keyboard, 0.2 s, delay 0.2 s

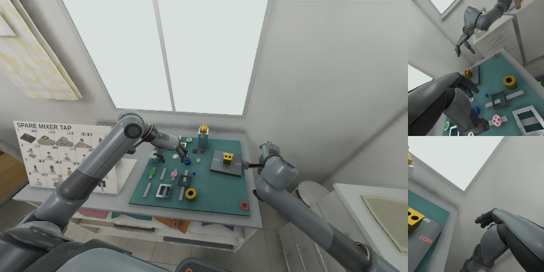R 259 485 376, 12 94 32, 34 -34 88, 96, tips 17 -13 122, 29 106 123, 6 107 125, -18 107 121. L -131 454 352, -1 100 0, -99 -1 -15, 61, tips 17 -8 124, 27 -85 125, 6 -86 125, -13 -40 67. Base. Head 15 43. Camera 598, 0 68 74, 100 0 0

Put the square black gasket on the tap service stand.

L> d12 f23 s10 e6 z2
